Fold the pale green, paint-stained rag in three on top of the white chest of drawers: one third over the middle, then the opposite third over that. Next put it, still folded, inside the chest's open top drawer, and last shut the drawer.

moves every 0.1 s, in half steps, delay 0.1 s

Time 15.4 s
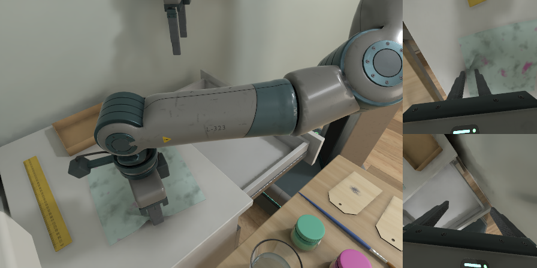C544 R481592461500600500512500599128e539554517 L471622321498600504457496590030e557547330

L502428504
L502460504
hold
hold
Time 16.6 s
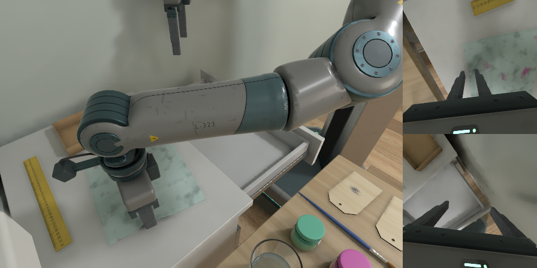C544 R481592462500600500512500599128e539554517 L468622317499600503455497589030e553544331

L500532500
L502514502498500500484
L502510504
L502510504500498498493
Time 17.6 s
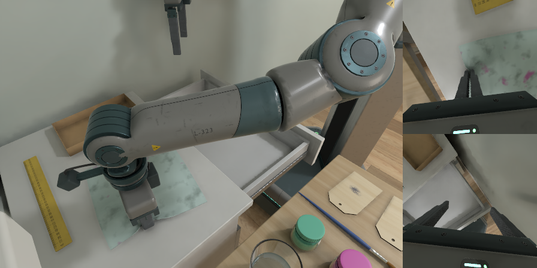C544 R481592462500600500512500599128e539554517 L467627317498600503454497589006e550546334

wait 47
L505508505498500498500
L503502508487500494500
L503494510476502487500
L499486512465502480500
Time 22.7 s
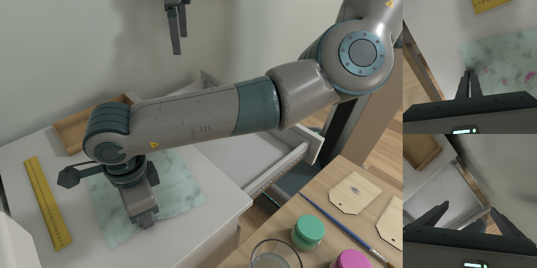C544 R481592462500600500512500599128e539554517 L467627317500600499454501589006e550546335

L498480514461500479500
L496476517459500479495
L494476519459500481500
L493480521459500481500
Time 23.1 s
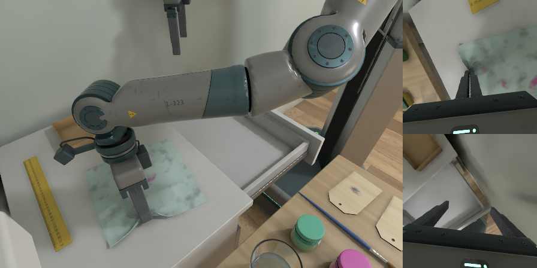C544 R481592462500600500512500599128e539554517 L466624319511597478456525586004e544545340

L491482523459500479500
L491484523459500479500
L491482523461500481500
L494484517472500487500
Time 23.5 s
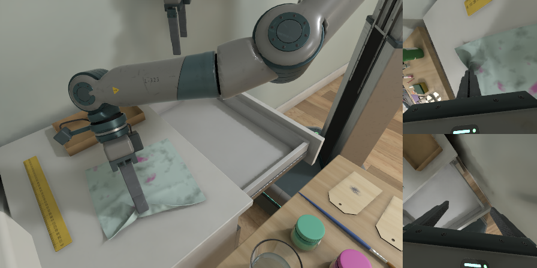C544 R481592462500600500512500599128e539554517 L464622323522587457460549578002e534545351

hold
hold
hold
hold
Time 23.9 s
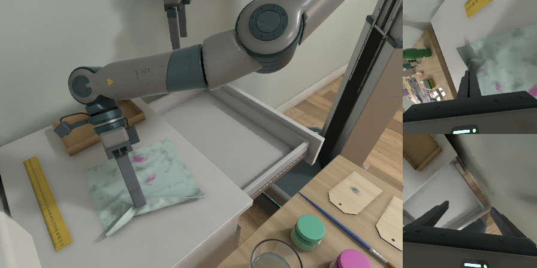C544 R481592462500600500512500599128e539554517 L463621324526582449462557573002e529544358

hold
hold
hold
hold
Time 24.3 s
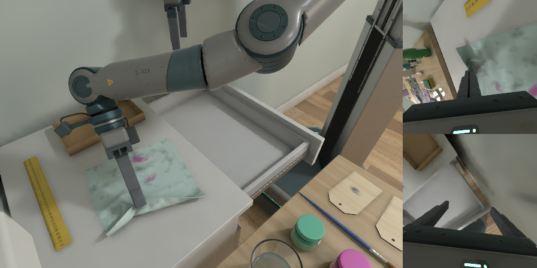C544 R481592462500600500512500599128e539554517 L463621324526582449463557573002e529544358

L494494521491500495500
L483492542487500494500
L470490566491500495500
L465488573500500502500
L467492575511500507500
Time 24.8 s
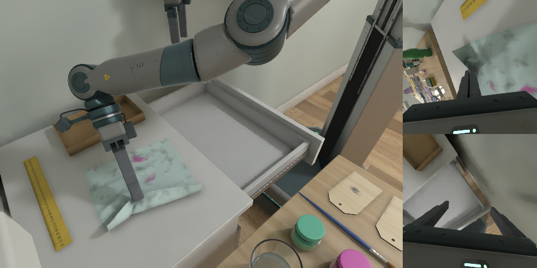C544 R481592461500600500512500599128e539554517 L461620330528579445464561570002e524542366

L468500570517500510500
L470510566522500511500
L473518562522500511500
L483516544515500508500
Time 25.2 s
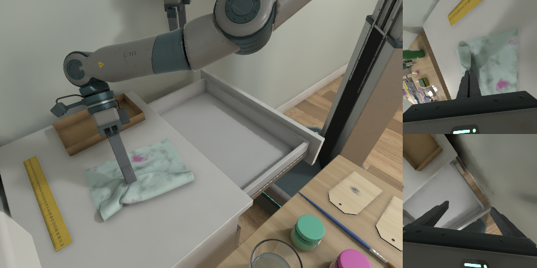C544 R481592461500600500512500599128e539554517 L455620341525584452462554575002e521541372

L493508525
hold
hold
hold
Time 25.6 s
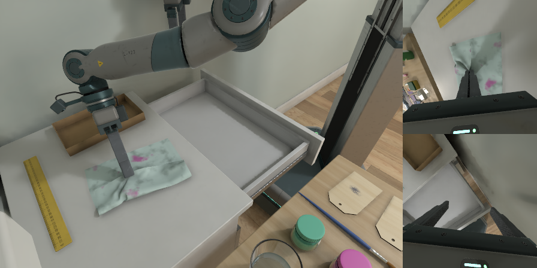C544 R481592462500600500512500599128e539554517 L452623347522588457460548578002e520541374

hold
hold
L506496501
hold
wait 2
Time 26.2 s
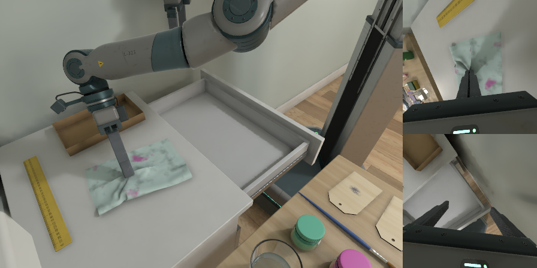C544 R481592462500600500512500599128e539554517 L452623347522588458460548578002e520541373

L506496501500500500512
hold
hold
hold
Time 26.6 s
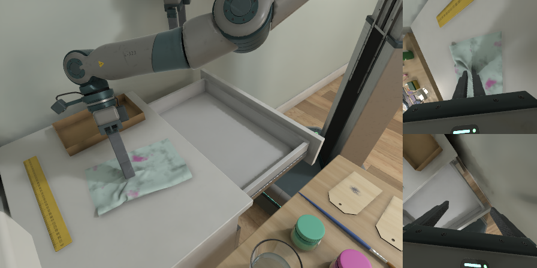C544 R481592462500600500512500599128e539554517 L452623347522588458460548578014e520541373

L502492504500500502505
L496478517
L490462531502500502503
L485458546509500505500
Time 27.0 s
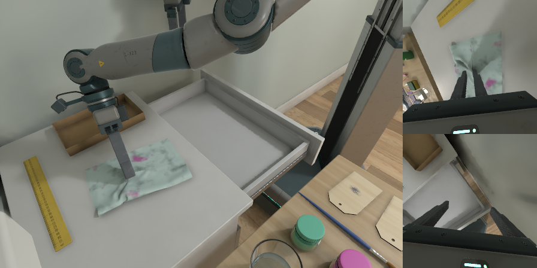C544 R481592462500600500512500599128e539554517 L452623347521588458460547578019e521542372

L488462552519500510503
L492470553528500515500
L493474555534500516503e525512461
L493476557536500518500
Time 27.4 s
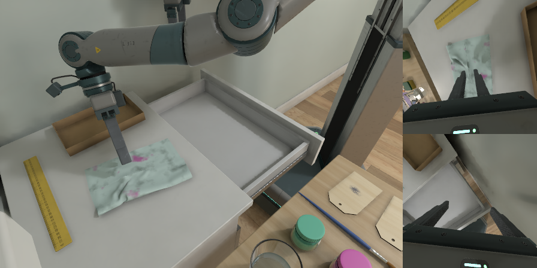C544 R481592462500600500512500599128e539554517 L449617355517592465458539582025e522542369

L493476559536500518500
L493478561536500518500
L493476557534500518500
L495482541526500513500
